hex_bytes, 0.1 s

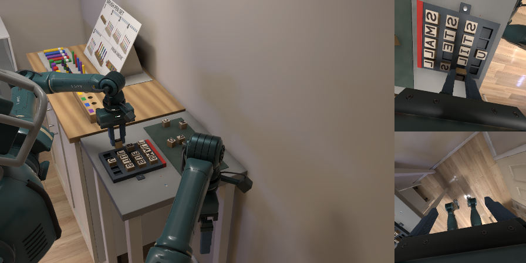R 31 668 613, 0 100 0, 14 0 -99, 110. L -234 776 1075, 0 100 0, -87 0 -49, 23. Base. Camera 837, 2 56 83, 100 -3 0

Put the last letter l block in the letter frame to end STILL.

8008008008008008000007F580083B800800800DFA800800800
